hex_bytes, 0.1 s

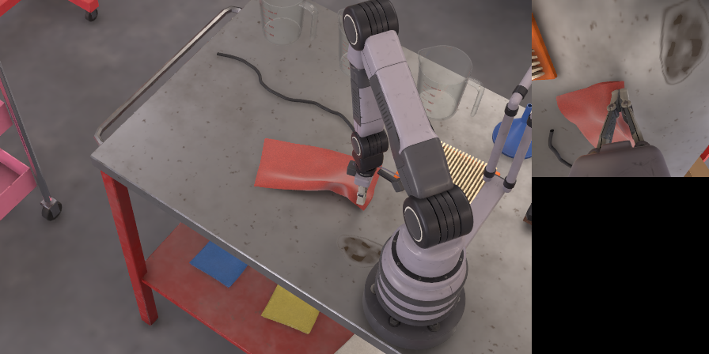R 201 1617 1062, 0 100 -1, -36 -1 -93, 0. Camera 1656, 0 82 57, 100 1 0

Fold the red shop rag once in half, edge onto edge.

8107FA85A800800800FEC
